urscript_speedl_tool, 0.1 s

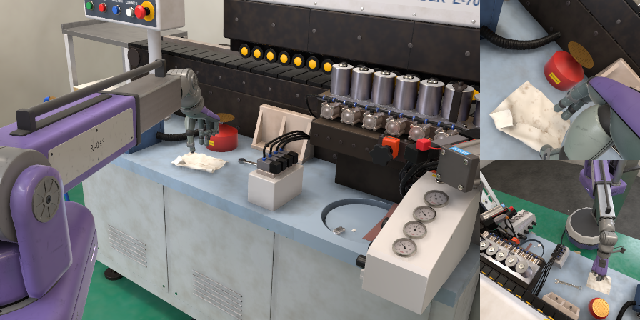R -107 560 1340, -2 100 -3, 44 4 90, 47, tips 15 16 122, 24 80 123, 6 76 123, -9 31 78, -19 32 70. Camera 669, 1 41 91, 100 -2 0

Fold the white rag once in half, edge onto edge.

speedl(in_tool([0.031, 0.047, 0.024, -0.02, 0.01, -0.09]), a=5)
rq_move(151)
set_thumb([0.000, 0.000, 0.000])
set_index([0.000, -0.013, 0.000])
set_middle([0.000, -0.015, 0.000])
set_ring([0.000, 0.000, 0.000])
set_little([0.000, 0.000, 0.000])
